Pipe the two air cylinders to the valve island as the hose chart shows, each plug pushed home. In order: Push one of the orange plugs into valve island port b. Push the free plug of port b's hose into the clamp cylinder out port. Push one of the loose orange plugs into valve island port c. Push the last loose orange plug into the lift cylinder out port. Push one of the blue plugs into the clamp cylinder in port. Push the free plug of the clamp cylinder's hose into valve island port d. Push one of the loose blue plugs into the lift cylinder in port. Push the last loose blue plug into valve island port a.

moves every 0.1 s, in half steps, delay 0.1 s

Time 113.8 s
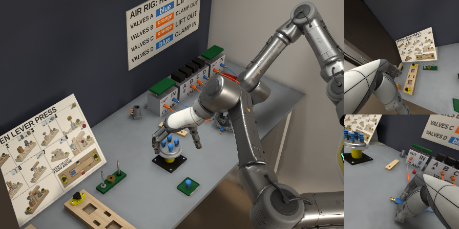C539 R564816611487596474410500544000t518538621i519561622m507547578r490543570e640702648 L512728495500600499600500506104t509510633i525388635m506387635r489387631e570706416

R502456500500504500500t501515494i503486493m500500497r500500497
R499446506500522500500t501516494m500500497r500500497
R492448515500542500500t501515494m500500497r500500497
R488456521498552498500t501517493i500484491m500500497r500500497
R484464524498554498500t502518492m500500497r500501497
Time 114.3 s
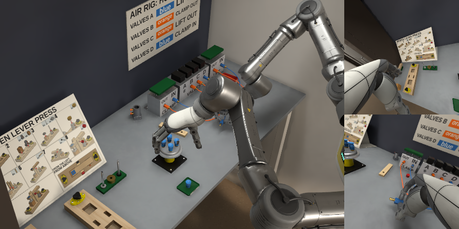C539 R563805614482596477422500562000t518539622i523561623m507547573r490543565e644698647 L512728495500600499600500506104t509510633i525388635m506387635r489387631e570706416

R485470526500556498500t502519492i501482490m500500497r500501497
R483472528500556500500t502520491i502481489m500501497
R481474532500556500500t502521491r500501498
R478478535500556498500t503522490e457514495
R476482537500558498500t503521491m500501499r499502499e449512491
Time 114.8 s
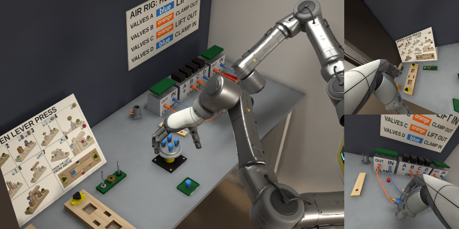C539 R558798623473595487463502593000t518539622i520561623m507548569r490545561e638700647 L512728495500600499600500506104t509510633i525388635m506387635r489387631e570706416

R472486537500558500500t502519491i503482490
R470490541500556500500t502518492i503483491m500501499
R471492545500556500500t502517492i503484491
R469494548500558500500t502517493r500500499
R467496548500558500500t502516493i503485492
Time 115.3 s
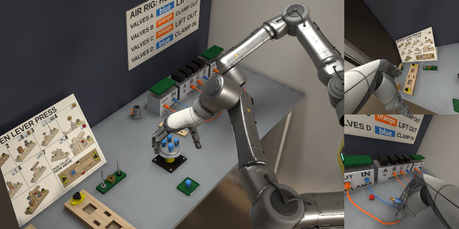C539 R550795635470595501515504599000t518539622i519561623m507549568r489546561e625704644 L512728495500600499600500506104t509510633i525388635m506387635r489387631e570706416

R467500550500556500500t502516493i503486492
R465506550500552500500t502515493
R465522544500542500500t502515494i503486493
R465538534500530502500t502515494i502487493
R473540525502518502500
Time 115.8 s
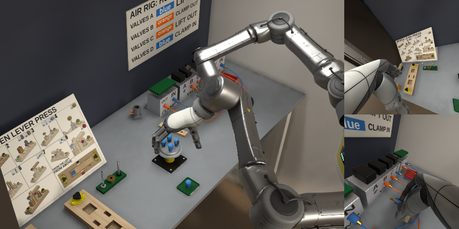C539 R540799649474596512558505582000t518539622i521561624m507549568r489546560e612713640 L512728495500600499600500506104t509510633i525388635m506387635r489387631e570706416

R482532516502510502500
R493518507
Rt502514494
Rt502512495i502490495
Rt501507497i501494498
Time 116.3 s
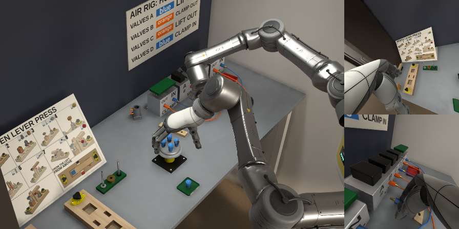C539 R537805652474595515563505577000t518539622i519561623m507549568r489546560e608716638 L512728495500600499600500506104t509510633i525388635m506387635r489387631e570706416

R502498498500500500500t501506497i501495498
hold
hold
hold
Rt501507497i501494497
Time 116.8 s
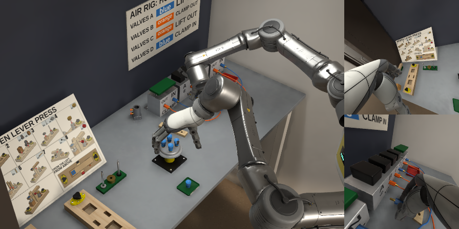C539 R537805652474595515563505577001t518538622i519561624m507549568r489546560e608716638 L512728495500600499600500506104t509510633i525388635m506387635r489387631e570706416

R498496502t501508497
R489496511500502500500t501508497
R483496514t501508497i501493497
R481496514t501508497
R485496512502500502500t501509497
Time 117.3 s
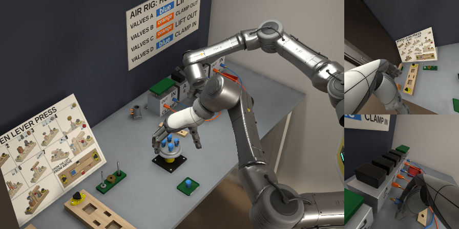C539 R533805655475596515564505577001t518538622i519561624m507549568r489546560e606717637 L512728495500600499600500506104t509510633i525388635m506387635r489387631e570706416

R491496509
R493496507
R493496507
R492498505
hold
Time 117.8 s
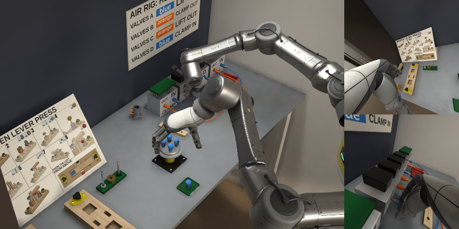C539 R530805657474595515564505577000t518538622i519561624m507549568r489546560e604719636 L512728495500600499600500506104t509510633i525388635m506387635r489387631e570706416

R500496500t501508497
R502496500t501510496i502492496
Rt501511495i502490495
Rt501513495i502489494
R500498502t502520491i503482489r500500501
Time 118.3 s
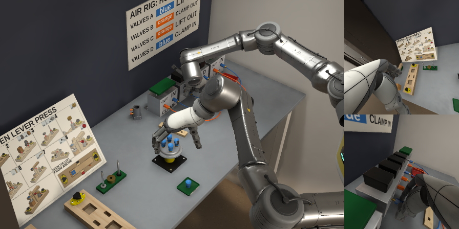C539 R530805658474595515564505577000t518538622i519561624m507549568r489546560e604719636 L512728495500600499600500506104t509510633i525388635m506387635r489387631e570706416

R496496504t503526487i505476485
R491496507t503527486i505476484
R489498507t503527486i504475483
R491498509t503527486i505475484
R489498509t503527486
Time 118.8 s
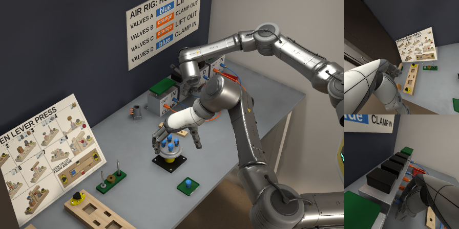C539 R529805659474595515564505577000t518539622i519561624m507549568r489546561e603719635 L512728495500600499600500506104t509510633i525388635m506387635r489387631e570706416

R487498511t503527486r500500499
R487498511t503528486
R489498509t503527487i506475483
R489498511t503527487
Rt503527487
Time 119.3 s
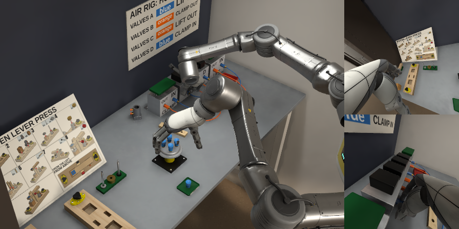C539 R527805660474595515564505577000t518538622i519560624m507549568r489546560e602720634 L513728494500600500600500506104t509510633i525388635m506387635r489387631e570706416

Rt503527487
Rt503527487
Rt503527487
Rt503527487
R496498504t503527487
R506496497t503527487
R510496495t503527487
R510496495t503527487
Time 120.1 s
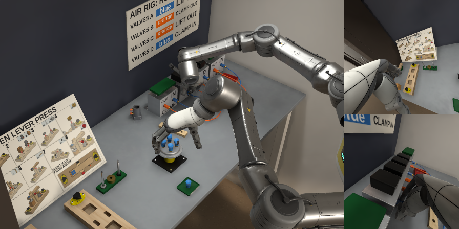C539 R527805660474595516564505577000t518539622i519560624m507549568r489546560e603719635 L512728495500600499600500506104t509510633i525388635m506387635r489387631e570706416

Rt503525488i505477485
R508496495t503527486i506475483
Rt503527486
Rt501514494i502486492
R506498495t500501500i500499500
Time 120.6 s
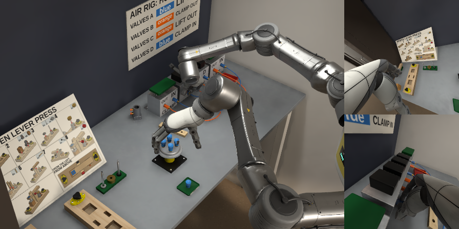C539 R527805660474595516564505577000t518539622i519560624m507549568r489546560e603719635 L512728495500600499600500506104t509510633i525388635m506387635r489387631e570706416

Rt500499500i500501500
hold
R504498498t500499500i500501500
Rt500499500i500501500
R509492493t499495500i499506500m500500501r500500501
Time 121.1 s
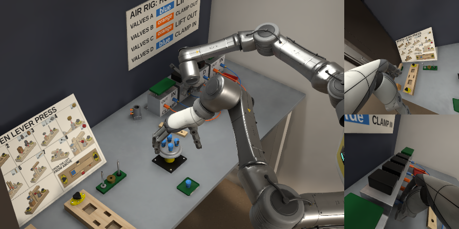C539 R528805660474595515564505577003t517537623i519562624m507549568r489546560e603719635 L512728495500600499600500506104t509510633i525388635m506387635r489387631e570706416

R522480484t499491499i499511499m500499505r500498505
R530462477t498489499i498512499m500498508r501497507
R533440474t498489500i498511500m500498508r501498508
R539426470t499491500i499509500m500500506r500499506
R543422465t499495500m500500504r500500504
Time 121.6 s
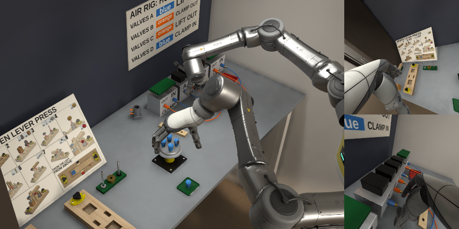C539 R534796655473595516563505577021t515524622i517576623m507547576r490544568e610711639 L512728495500600499600500506104t509510633i525388635m506387635r489387631e570706416

R544424461m500500503
R544430461r500500501
R541444467r500500501
R531456474
R520472482
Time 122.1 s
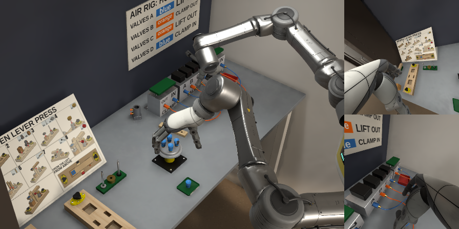C539 R545778646473595516563505577027t515521622i517580623m507547580r489543571e620703642 L512728495500600499600500506104t509510633i525388635m506387635r489387631e570706416

hold
hold
hold
hold
hold
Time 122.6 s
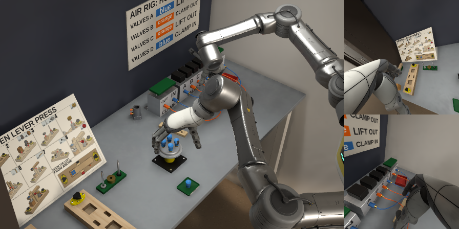C539 R546776644474595515564505577027t515521622i517580623m507547580r489543571e620703642 L512728495500600499600500506104t509510633i525388635m506387635r489387631e570706416

hold
hold
hold
hold
hold
